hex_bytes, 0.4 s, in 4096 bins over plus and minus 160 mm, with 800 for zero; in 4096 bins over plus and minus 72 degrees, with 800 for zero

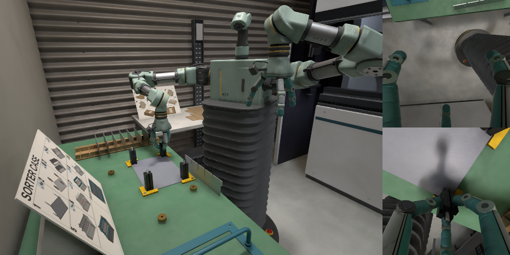R -154 415 959, -2 100 2, -47 -2 88, 23, tips 0 -18 145, 18 10 145, -18 10 145. L 261 152 657, 0 100 0, -79 0 61, 142, tips 0 82 147, 71 -41 147, -71 -41 147. Base. Camera 472, -1 32 95, 100 3 0

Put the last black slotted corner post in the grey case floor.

7F5802803800800800C8C8007A880E91A83C8746EC83E873800800800800800800000800800800800800800800800800800800800
